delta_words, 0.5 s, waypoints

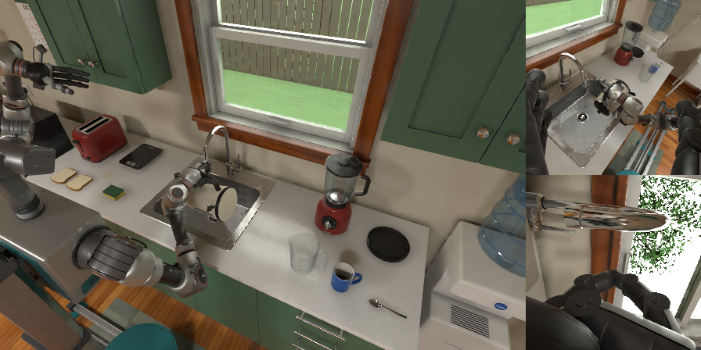R -263 861 1058, 44 2 90, -14 -99 9, 0, tips 0 -8 142, 23 -40 39, 0 0 148, -23 -39 38. L -660 448 1001, 91 40 7, 15 -16 -98, 126, tips 0 76 145, 23 -74 147, 0 -74 147, -23 -74 147. Base. Camera 1128, -1 66 75, 100 1 0

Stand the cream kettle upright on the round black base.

R right 110 up 37 near 54 tipaway 13 cw 1 tipleft 30t500523490i500550482m500490373r500550479 L left 1 near 1 B500500500
